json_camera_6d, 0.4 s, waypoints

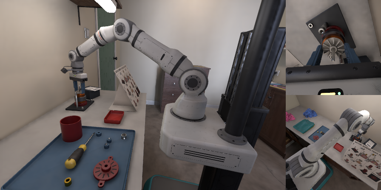R -422 -27 886, -6 95 32, -90 -19 39, 53. Base. Camera 1164, 6 -95 -31
{"arm": {"position": [-0.422, -0.027, 0.886], "rotation": [-0.429, 0.263, -0.864, -0.901, -0.187, 0.391], "gripper": 0.053}, "base": [0.000, 0.000, 0.000]}

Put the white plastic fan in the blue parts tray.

{"arm": {"position": [-0.421, -0.030, 0.885], "rotation": [-0.429, 0.258, -0.866, -0.902, -0.182, 0.392], "gripper": 0.048}, "base": [0.000, 0.000, -0.001]}
